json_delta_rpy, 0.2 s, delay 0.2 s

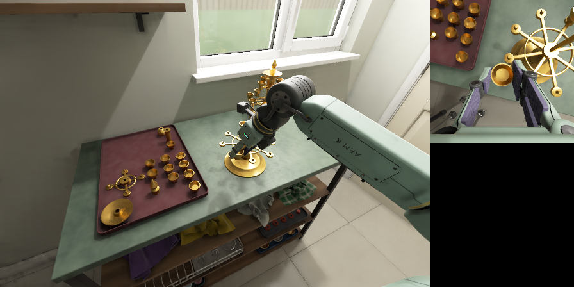R 664 -77 162, 38 30 -88, 61 -79 -1, 35. Base. Camera 242 -1 520, 79 -1 -62, -1 -100 0

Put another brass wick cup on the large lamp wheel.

{"arm": {"position": {"x": 4.1, "y": -16.9, "z": -2.8}, "rotation": {"roll": 0.2, "pitch": 0.2, "yaw": -4.2}, "grip": 0.23}}
